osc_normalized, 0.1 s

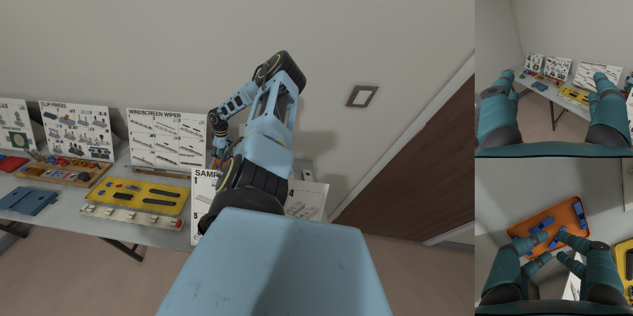R 233 -620 103, -1 5 -100, 39 92 4, 11, tips 19 -15 128, 19 11 127, -19 12 127, -19 -11 127. L 454 140 517, 62 -78 -7, -78 -62 -6, 112, tips 19 66 131, 19 -66 131, -19 -66 131, -19 66 131. Base. Head -80 44. Camera 66 -82 640, 13 -71 -70, -98 -18 0

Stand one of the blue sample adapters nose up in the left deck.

[0.020, 0.034, -0.029, 0.006, -0.024, -0.233, 0.46, 0.000, 0.000, 0.000, 0.000, 0.000, 0.000, 0.000, 0.000, 0.000, 0.000, 0.000, 0.000, 0.000, 0.000, 0.000, 0.000, 0.000, 0.000, -1.00, 0.000, 0.000, 0.000, 0.000, 0.000, 0.000, 0.000, 0.000, 0.000, 0.000, 0.000, 0.000, 0.000, 0.000, 0.000, 0.000, 0.000]
